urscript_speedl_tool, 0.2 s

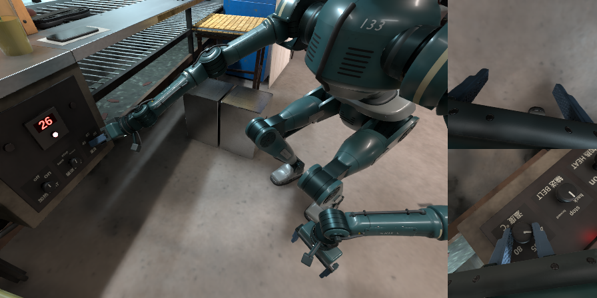R -436 503 559, -88 46 -14, -13 -52 -85, 33. L 288 696 252, 0 100 0, -51 0 86, 110. Camera 935, 2 68 73, 100 -3 0

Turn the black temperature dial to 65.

speedl(in_tool([0.000, -0.002, 0.000, -0.18, -0.04, 0.41]), a=5) # right
rq_move(254) # right
speedl(in_tool([0.000, 0.000, 0.000, 0.00, 0.00, 0.00]), a=5) # left
rq_move(0) # left
